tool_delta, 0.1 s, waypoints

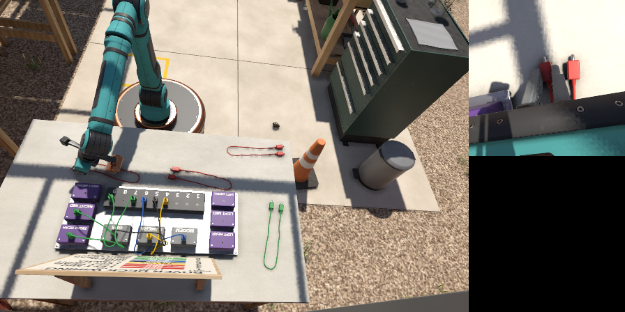R -463 1031 529, -53 85 1, 2 0 100, 16. Camera 1889, 12 85 52, 99 -14 0

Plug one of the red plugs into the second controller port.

R500500500500498500485
